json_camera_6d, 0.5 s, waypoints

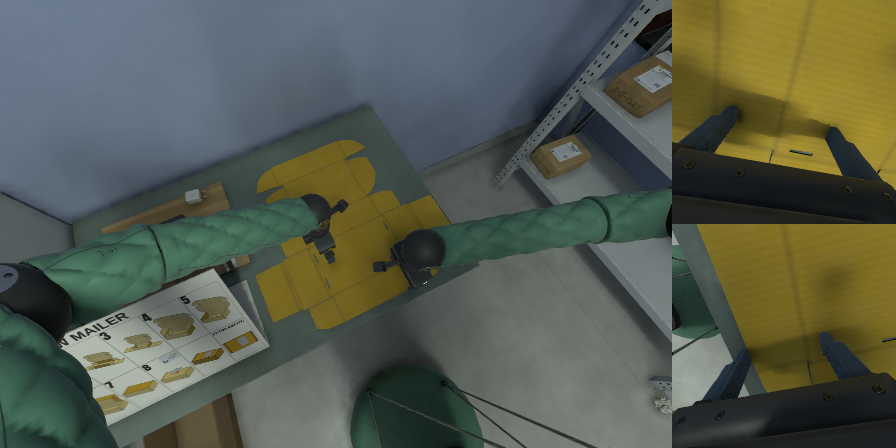R 183 129 838, 1 35 93, -43 -84 32, 86. L -39 53 892, 7 37 92, 43 82 -37, 110. Base. Camera 1655, -3 -39 -92
{"right": {"position": [0.183, 0.129, 0.838], "rotation": [-0.902, 0.406, -0.147, -0.432, -0.842, 0.323], "gripper": 0.086}, "left": {"position": [-0.039, 0.053, 0.892], "rotation": [0.898, -0.428, 0.103, 0.434, 0.823, -0.367], "gripper": 0.110}, "base": [0.000, 0.000, 0.000]}

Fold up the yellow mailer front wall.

{"right": {"position": [0.178, 0.113, 0.820], "rotation": [-0.902, 0.404, -0.150, -0.431, -0.843, 0.322], "gripper": 0.080}, "left": {"position": [-0.038, 0.057, 0.898], "rotation": [0.900, -0.425, 0.094, 0.428, 0.825, -0.369], "gripper": 0.110}, "base": [0.000, 0.000, 0.000]}
